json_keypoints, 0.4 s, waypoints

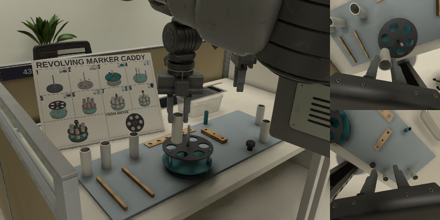R 450 -268 956, -1 0 -100, 70 -71 0, 40. L 437 40 939, 1 0 -100, -64 -77 0, 29. Base. Camera -41 581 1268, 64 -66 -39, -71 -70 3
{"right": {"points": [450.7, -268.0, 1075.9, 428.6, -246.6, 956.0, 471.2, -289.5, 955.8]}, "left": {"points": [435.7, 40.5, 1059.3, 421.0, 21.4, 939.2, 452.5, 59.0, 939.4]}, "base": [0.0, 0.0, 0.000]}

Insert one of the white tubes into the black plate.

{"right": {"points": [450.9, -270.1, 1075.4, 428.8, -248.5, 955.6, 471.4, -291.4, 955.2]}, "left": {"points": [396.7, -9.5, 1030.7, 383.2, -25.2, 910.7, 409.8, 6.5, 910.7]}}
